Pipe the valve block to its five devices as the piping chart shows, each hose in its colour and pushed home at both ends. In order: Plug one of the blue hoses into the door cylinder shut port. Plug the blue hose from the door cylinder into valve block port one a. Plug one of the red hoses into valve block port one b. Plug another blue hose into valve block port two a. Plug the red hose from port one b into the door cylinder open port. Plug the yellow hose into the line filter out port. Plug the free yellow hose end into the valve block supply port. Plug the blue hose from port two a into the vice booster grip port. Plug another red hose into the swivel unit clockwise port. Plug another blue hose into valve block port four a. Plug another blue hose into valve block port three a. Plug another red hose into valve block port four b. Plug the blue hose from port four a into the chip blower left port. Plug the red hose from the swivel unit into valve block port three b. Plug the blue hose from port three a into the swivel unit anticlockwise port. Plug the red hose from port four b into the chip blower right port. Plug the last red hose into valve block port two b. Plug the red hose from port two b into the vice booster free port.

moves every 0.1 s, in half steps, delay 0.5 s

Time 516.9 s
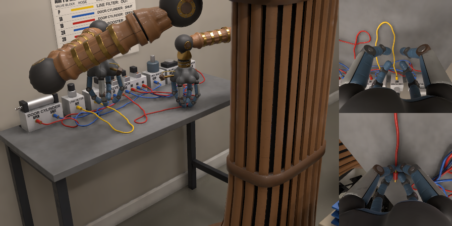C524 R512687707499600499539501592015t500489680i514503680m500524679r477500678e610606743 L431657652500600500496500400042t500531679i530500679m500469679r469500679e408597551

R501458498t500519487i470495479m498479487r518504488e492478512
R501466498
R501480498
R501494498
hold
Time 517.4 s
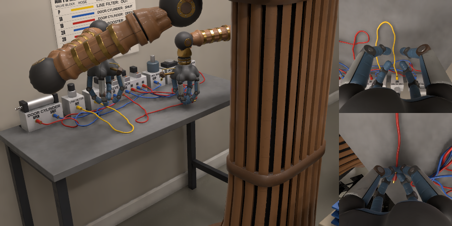C524 R513683707500600500539500592005t500493678i511505679m502517675r486496674e610605744 L431657652500600500496500400042t500531679i530500679m500469679r469500679e408597551

hold
R502512499
R502526499
R502534499
R502534501
R502528501
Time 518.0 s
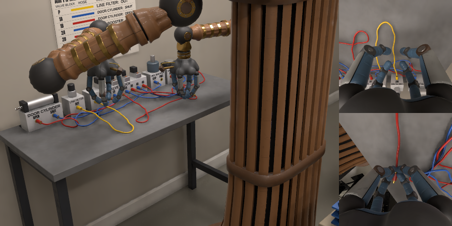C524 R512677707500600500539500592005t500493678i511505679m502517676r486497675e609602746 L431657652500600500496500400042t500531679i530500679m500469679r469500679e408597551

R501520498
R501510498e496500501
hold
hold
hold
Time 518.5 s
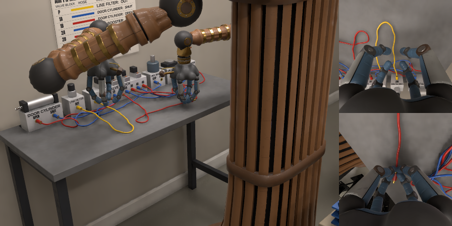C524 R513684707500600500539500592005t500493678i511505679m502517676r486497675e609605744 L431657652500600500496500400042t500531679i530500679m500469679r469500679e408597551

R501502498t500516489i474496482m498481489r516503490
R501504498t500502495i490496491m498492495r505503496
R501504498t500488500i508496498m498505501r492503502
R501504498t500485501i515496500m499510503r488504504
Rt500483502i516496502m499511505r487504506
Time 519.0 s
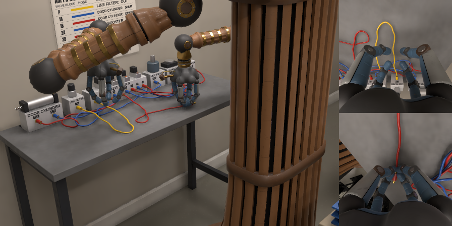C524 R512687707500600500539500592005t500493678i511505679m502517676r486497675e609606744 L431657652500600500496500400042t500531679i530500679m500469679r469500679e408597551

R501502498t500490501i512498502m499509504r489503504
Rt500492501i506499501m499504502r495501502
Rt500496501
Ri501500501r497500502
Rt500502499i496500498m500496498r503500498
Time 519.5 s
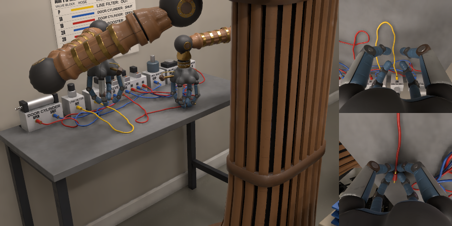C524 R512688707500600500539500592022t500481678i520501677m501523677r478499677e609606743 L431657652500600500496500400042t500531679i530500679m500469679r469500679e408597551

R502504499t500509496i487500494m500487494r513499494
R502506499500504500500t500518491i475500486m500475486r525499486
R500504500500506500500t500524486i468500478m500467477r533500477
R500502500502504501500i476500484m497472481r529503480
R502500499502502501500t500514491
Rt500513492i480500487m495476483r524505484
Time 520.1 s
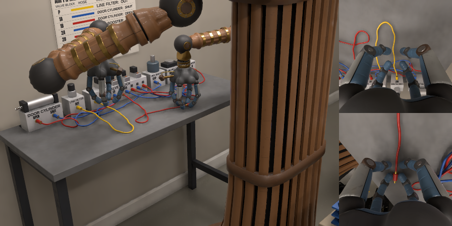C524 R512688707500600500539500592034t500472678i527500678m500525678r474501679e609606744 L431657652500600500496500400042t500531679i530500679m500469679r469500679e408597551

Rt500510494i485500490m495480487r519506488
R500500500t500506497i489500494m495485491r515506492
Rt500502499i494500498m495490495r510505495
Rt500499501i499500501m495494498r505505498
Rt500496502i504500503m496499500r500505500
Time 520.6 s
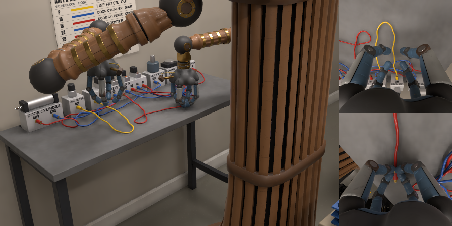C524 R512689707500600500542500591008t500486672i512500671m505513673r487494672e609607743 L431657652500600500496500400042t500531679i530500679m500469679r469500679e408597551

Rt500495503i507500504m496501501r498505502
hold
Rt500499501i502500501m496499500r501505500
Rt500501500i498500499m496497499r503505499
R504492499t500502499i497500498m497496498r504505498
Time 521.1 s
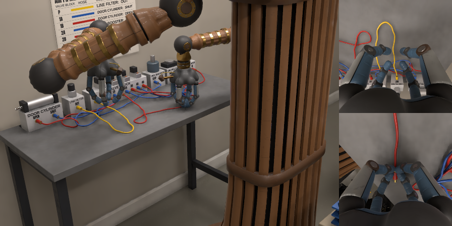C524 R512688707500600500542500591010t500485673i511500672m504514674r486495674e609607743 L431657652500600500496500400042t500531679i530500679m500469679r469500679e408597551

R504480499t500502499i496500498m496495498r505505498
R502466501t500502499i496500498m497493497r507504497
R500458500t500503499i496500498m497492496r508504496e495480511
R501460498r508504496e493480510
R501468498m496492495e495486509
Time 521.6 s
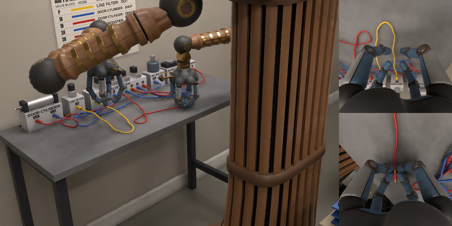C524 R512688707500600500542500591014t500482676i516500675m504515675r483495675e609607743 L431657652500600500496500400042t500531679i530500679m500469679r469500679e408597551

R500482500
R502494501t500502499i497501499m496491495r508504496
R502498499t500503499i496501498m496490495r509504495
Rt500504498i495501497m496489494r510504494
Rt500504498i494500497m496488493r511504494
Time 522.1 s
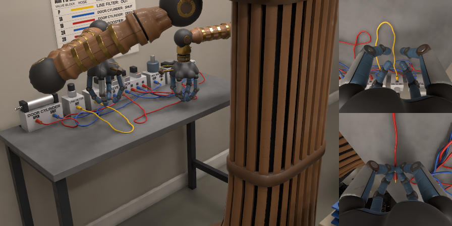C524 R512680707500600500542500591011t500485674i512500672m504516676r485496675e609604745 L431657652500600500496500400042t500531679i530500679m500469679r469500679e408597551

Ri493500496m496487492r512504493
Rt500505497m496486492r513504492
Ri492501495m496485491r515504491
Rt500506496i491501494m496484490
Rt500506496i490501494m496483490r516504490
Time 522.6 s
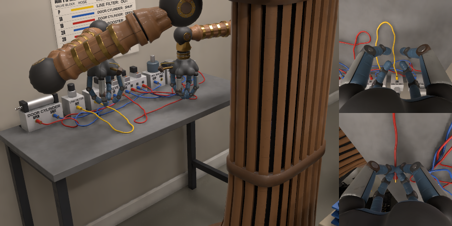C524 R512677707500600500542500591008t500487674i511500672m504514675r486496675e608603745 L431657652500600500496500400042t500531679i530500679m500469679r469500679e408597551

Rt500507496i489501493m496482489r517504489
Rt500507495i488501492m496481488r518504488
Rt500508495i488501492m496481487r519504488
Rt500509494i487501491m496480486r520504487
R502506499t500509494i486501491m496479485r521504486
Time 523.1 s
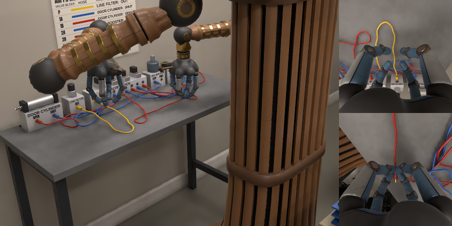C524 R512677707500600500542500591007t500487674i510499672m504514675r486496675e608603745 L431657652500600500496500400042t500531679i530500679m500469679r469500679e408597551

R502518499t500510494m495478485r522504486
R502528501t500510494i485500490m495477484r522504485
R502534501t500511493i484500489m495476483r523504484
R500530500t500512492i483500488m495475482r524504483
R501522498i482500487m495474481r525504482
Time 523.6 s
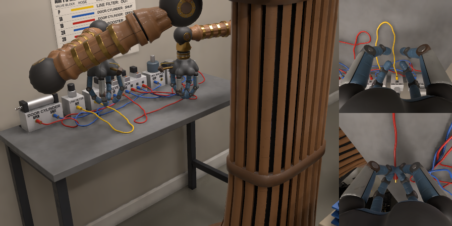C524 R512677707500600500542500591006t500488673i509499671m505513675r487496674e608603745 L431657652500600500496500400042t500531679i530500679m500469679r469500679e408597551

R502514499t500513491m495473480r526504481
Ri481500486m495472479r526504480
Rt500514490i480500485r527504479
Rm495471478
hold
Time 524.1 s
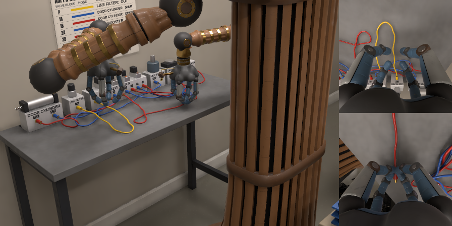C524 R512685707500600500542500591005t500488673i508500671m505513675r487496674e609606743 L431657652500600500496500400042t500531679i530500679m500469679r469500679e408597551

hold
hold
Ri481500486m496472479r526504480
Rt500506495i490500493m496482487r517504488
Rt500494503i507500504m496500499r499504500
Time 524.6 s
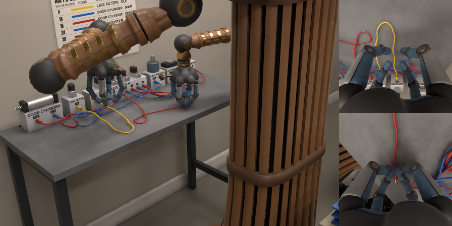C524 R512687707500600500542500591005t500489673i508500670m505513675r488496674e609607743 L431657652500600500496500400042t500531679i530500679m500469679r469500679e408597551

Rt500486506i518500508m496513504r487504505
Rt500487506i518501508m496513504r485504505
Rm497512504r485503505
Rt500497501m498505502r494501502
Rm499501500r499500500
hold
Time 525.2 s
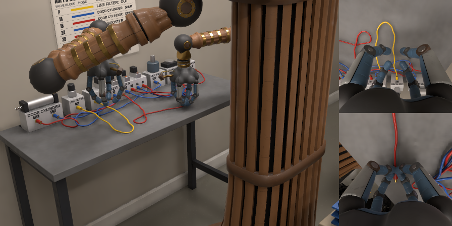C524 R512687707500600500542500591008t500487673i509499671m505514675r487496674e609607743 L431657652500600500496500400042t500531679i530500679m500469679r469500679e408597551

R501498498r502500499
R499498498r501500500
R494500498
R492502498e489496503
R495500496
R497498497
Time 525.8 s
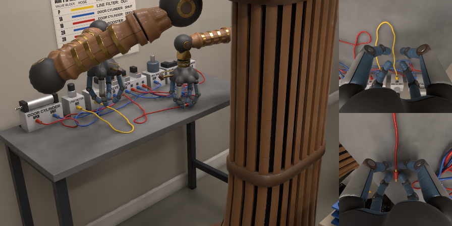C524 R512687707500600500542500591034t500473679i527500679m500527679r472500679e609607743 L431657652500600500496500400042t500531679i530500679m500469679r469500679e408597551

hold
hold
hold
R500502500
R498504499
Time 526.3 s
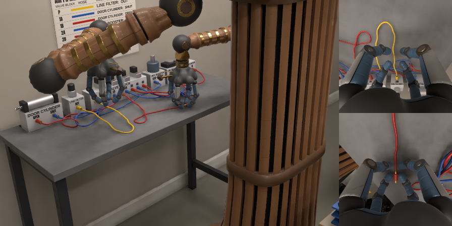C524 R510687707500600500542500591034t500473679i527500679m500526679r473500679e607607743 L431657652500600500496500400042t500531679i530500679m500469679r469500679e408597551

R498506499
R498508499
R500508500
Rt500498500
hold
Rt500498501i501499501
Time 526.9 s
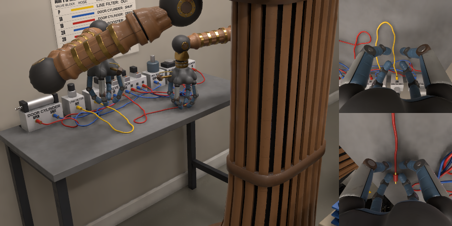C524 R510687706500600500542500591033t500474679i527500679m500526679r473500679e607607743 L431657652500600500496500400042t500531679i530500679m500469679r469500679e408597551

Rt500501501i498499501m501498501r502499501
Rt500504501i496500501m501496501r504500501
Rt500504500i495500500m500495500r505500500
R502510501500498500500t500505500i494500500m500494500r506500500
Rt500505500i495500500m500497500r502500500
Rt500505500i495500500m500501500r499500500
Rt500505500i495500500m500501500r499501500
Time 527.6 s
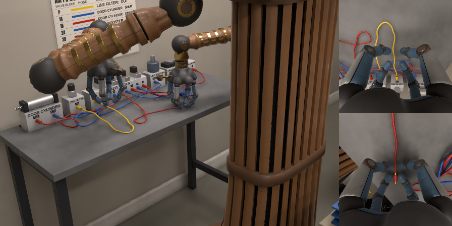C524 R509687706500600500542500591032t500474679i525500679m500525679r475500679e606607743 L431657652500600500496500400042t500531679i530500679m500469679r469500679e408597551

Rt500505500i495500500
R502508499t500504500i495500500
Rt500505500i495500500
Rt500505500i495499500
Rt500506500i499499500
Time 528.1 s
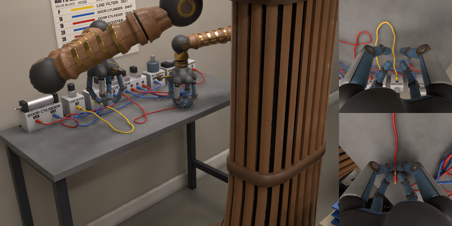C524 R509687707500600500541500591019t500483679i517500679m500521679r478499679e606607743 L431657652500600500496500400042t500531679i530500679m500469679r469500679e408597551

Rt500503499i498499499m500498499r501500499
Rt500512493i482498490m500483492r517500492
Rt500522485i468497478m500469481r531500481
R506500502t500528479i459497468m500464474r536500474
R506486502t500526481i461497470m500473480r527501480
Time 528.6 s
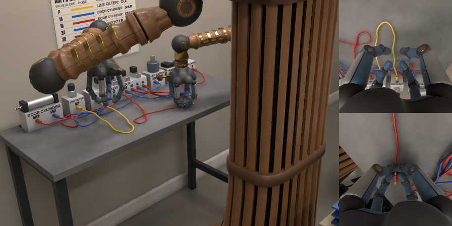C524 R509687706499600500541500591015t500488680i513502680m500523679r477500679e606607743 L431657652500600500496500400042t500531679i530500679m500469679r469500679e408597551

R502468499t500524483i463496472m500476483r524501483
R503456497t500518488i471496480m500483489r517500489e495482511
R503458497t500512493i479496487m501491495r509500495e494480513
R501466498t500513492i478496486m501490494r510500494
R501480498t500512493i479496487m501491495r509500495
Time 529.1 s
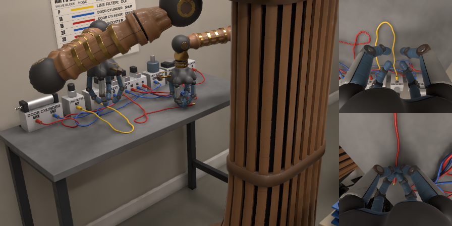C524 R509687707500600500541500591000t500492678i510504679m500510673r489500674e606607743 L431657652500600500496500400042t500531679i530500679m500469679r469500679e408597551

hold
hold
hold
R504496507500492500500
R507492519501480498500
